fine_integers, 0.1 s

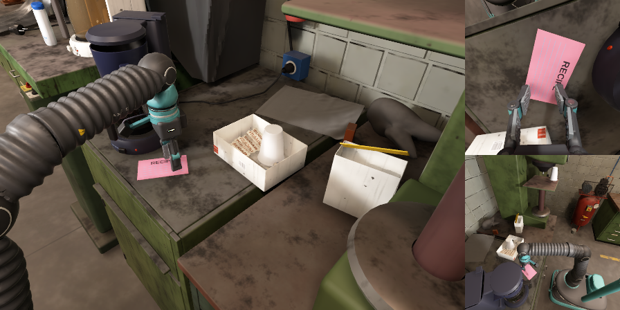R 528 144 809, 0 0 -100, 23 97 0, 44. Camera 236 -411 1306, 52 58 -62, 74 -67 -1
52841,14376,80863,3588,31167,-38,4361

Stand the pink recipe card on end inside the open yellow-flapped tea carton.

52501,14918,79551,3050,31298,33,4364
